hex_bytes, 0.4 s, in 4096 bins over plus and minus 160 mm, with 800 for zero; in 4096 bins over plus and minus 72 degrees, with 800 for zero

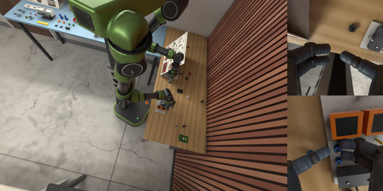R 326 1060 365, -7 100 3, -96 -7 26, 15, tips 0 -17 129, 12 15 131, -12 15 131. L 334 919 579, 0 99 10, -12 10 -99, 16, tips 0 17 130, 12 -16 130, -12 -16 130. Base. Camera 1069, 10 91 40, 99 -11 0

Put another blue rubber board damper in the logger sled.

80082560A800800800E39800800800800800800800800800800800800800800800E03800800800800800800800800800800800800
